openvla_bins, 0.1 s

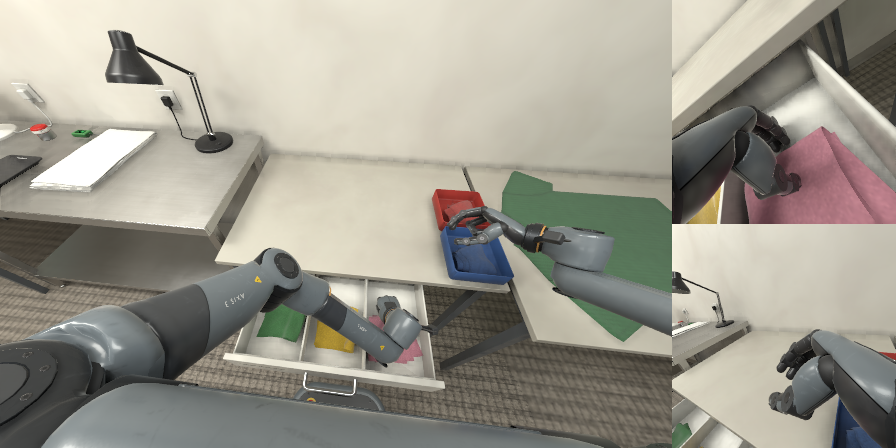R 312 22 585, -77 37 52, -5 -85 53, 30, tips 17 24 123, 26 70 124, 6 70 124, -13 40 67. L 177 317 766, 1 72 70, 4 69 -72, 43, tips 17 -17 123, 26 -76 125, 6 -76 125, -13 -40 67. Base. Head 6 50. Camera 1485, 0 -64 -77

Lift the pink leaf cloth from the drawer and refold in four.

128 128 128 128 128 128 80 128 128 128 128 128 128 128 128 128 128 128 128 128 128 128 128 128 128 113 128 128 128 128 128 128 128 129 128 128 128 128 128 128 128 128 128
